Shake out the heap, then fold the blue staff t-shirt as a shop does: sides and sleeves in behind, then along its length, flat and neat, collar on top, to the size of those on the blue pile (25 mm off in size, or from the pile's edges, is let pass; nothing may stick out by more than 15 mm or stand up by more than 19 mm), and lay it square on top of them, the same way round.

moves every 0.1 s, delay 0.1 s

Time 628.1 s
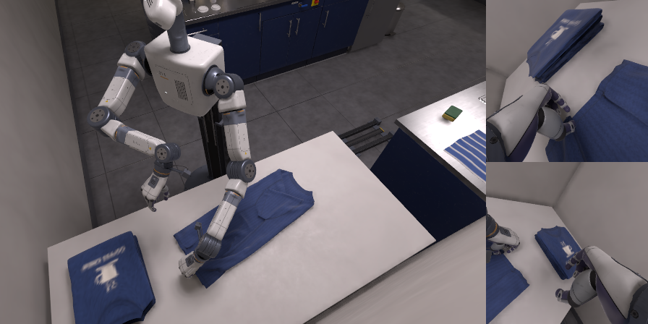C554 R420733367495600493444491418029t515516624i515577626m507543574r490541566l479539560e365688433 L448790322505600502592494538011t515471624i515435625m507457574r490460564l478461558e500727401

L501487500t500502500i500498500
L503480501
L505475502t500499500
L506477503500499501500t500495499i500504499m500500499r500500499l501500500
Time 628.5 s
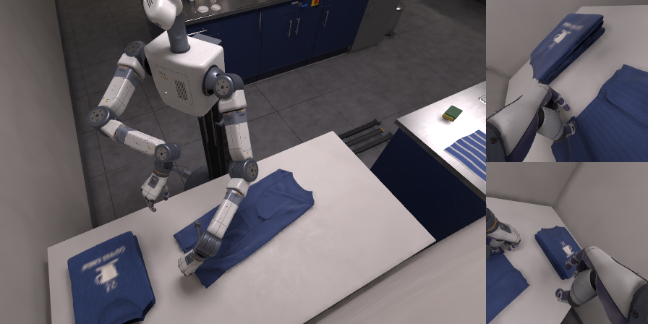C554 R420733367495600493444491418029t515516624i515577626m507543574r490541566l479539560e365688433 L449784322505600502592494538014t515474624i515433625m507457574r490460566l478461559e502727402

L508482504500497501500t500501500i500499500m499500500r501500500
L510489506499493501500t500497500i500504500m499500499
L512492505498489502500t500503501i500498501m500500501r500500501
L513495506498486502500t500497500i500503500m500500499r499500500
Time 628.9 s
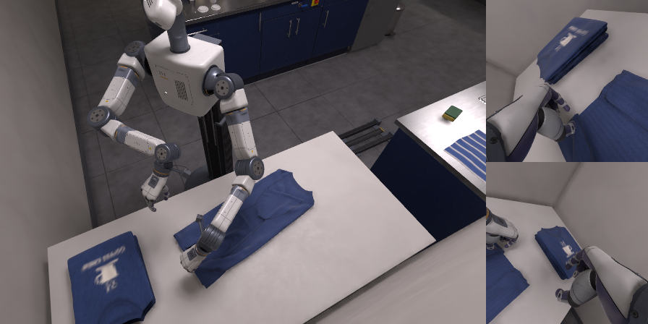C554 R420733367495600493444491418029t515516624i515577626m507543574r490541566l479539560e365688433 L452777324504600501589496544011t515472624i515435625m506457574r491460566l479461559e508727404

L514496506497485502500t500501500i500499500m500500501
L515496507497485502500
L515496507497485503500
L517496507497484503500
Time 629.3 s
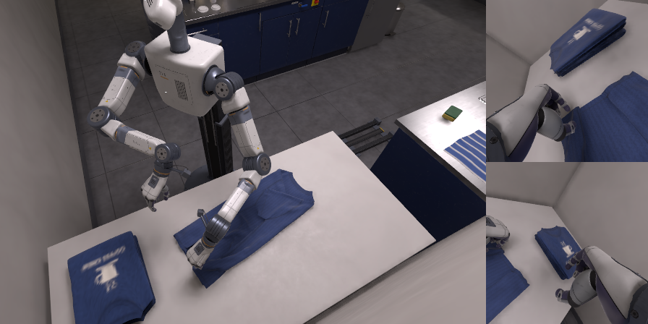C554 R420733367495600493444491418029t515516624i515577626m507543574r490541566l479539560e365688433 L458775327501600497578501562012t515472624i515434625m506457575r490460566l479461559e516730411

L518497508497483502500e512511524
L518498508497483502500
L518498508497483502500
L519498507497484502500t500496499i500505499m500500499r500500499
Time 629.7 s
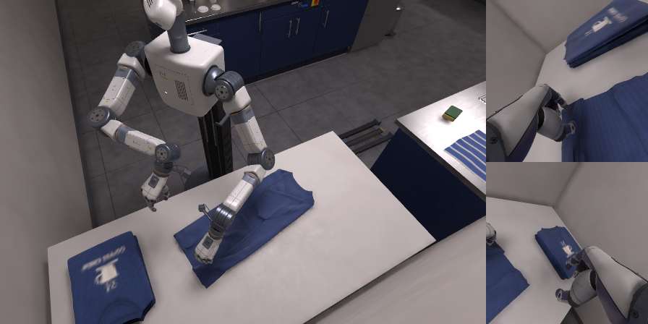C554 R420733367495600493444491418029t515516624i515577626m507543574r490541566l479539560e365688433 L465774330499600493562506578013t515473624i515434625m506457575r490460566l479461559e521734421

L520498508497484502500t500501500i499500500r501500500
L520499508497484503500t500496499i500504499
L521499508497484502500t500502501i500499501m500499500r500500501
L521500508497484502500t501497500i501503499r499500500
